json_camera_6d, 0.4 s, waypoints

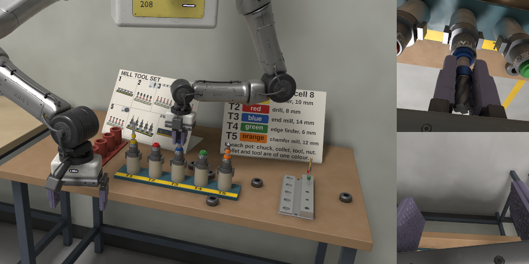R -260 150 905, -6 93 37, -100 -5 -4, 94. L -64 28 1426, -6 92 38, 97 15 -21, 17. Base. Camera 736, 6 -92 -38
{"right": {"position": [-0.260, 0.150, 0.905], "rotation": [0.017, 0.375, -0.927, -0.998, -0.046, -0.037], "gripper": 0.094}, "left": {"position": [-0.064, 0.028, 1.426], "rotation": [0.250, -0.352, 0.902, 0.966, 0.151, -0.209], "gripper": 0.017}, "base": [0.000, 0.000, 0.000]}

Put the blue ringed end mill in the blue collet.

{"right": {"position": [-0.260, 0.149, 0.905], "rotation": [0.024, 0.381, -0.924, -0.998, -0.045, -0.045], "gripper": 0.094}, "left": {"position": [-0.065, 0.034, 1.429], "rotation": [0.254, -0.354, 0.900, 0.966, 0.141, -0.216], "gripper": 0.028}, "base": [0.000, 0.000, 0.000]}
